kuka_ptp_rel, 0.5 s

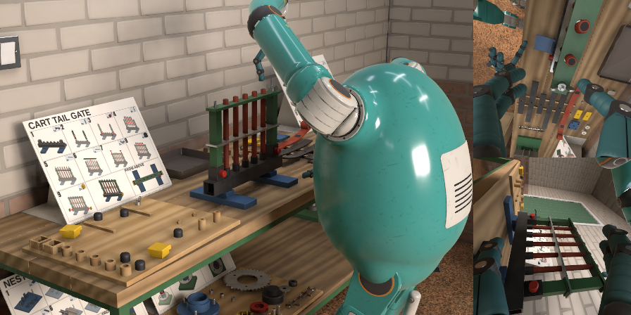R joints 69 81 -124 117 45 70 -10, 287 -174 962, 23 95 21, -23 -16 96, 126, tips 0 -75 146, 12 74 147, -12 74 147. L joints 135 11 -87 49 -53 97 79, 418 -153 1183, 0 0 -100, 98 22 0, 69, tips 0 43 146, 12 -43 147, -12 -43 147. Torso joints 481. Base. Camera -721 1568 1523, 58 -77 -28, -80 -60 -1

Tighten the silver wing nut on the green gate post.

L: PTP_REL {A1 1.46, A2 -3.87, A3 -4.86, A4 -7.94, A5 3.95, A6 0.54, A7 34.01}
L: GRIP(48.5)
L: SET_thumb({thumb_x 0.0, thumb_y -7.4, thumb_z -0.3})
L: SET_index({index_x 0.0, index_y 9.5, index_z -0.1})
L: SET_middle({middle_x 0.0, middle_y 10.3, middle_z 0.0})
